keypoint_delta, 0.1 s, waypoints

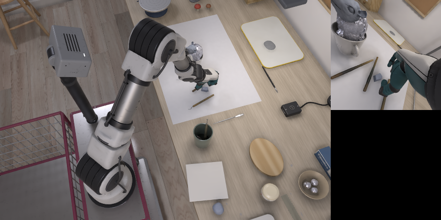R 118 1103 759, 0 100 0, 86 0 52, 29, tips 16 17 107, 16 77 108, 6 44 74, -10 40 66. Camera 1153, -5 87 50, 100 6 0

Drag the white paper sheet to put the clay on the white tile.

R499520500505500502497500498t500500500i500500500m500500500r500500500
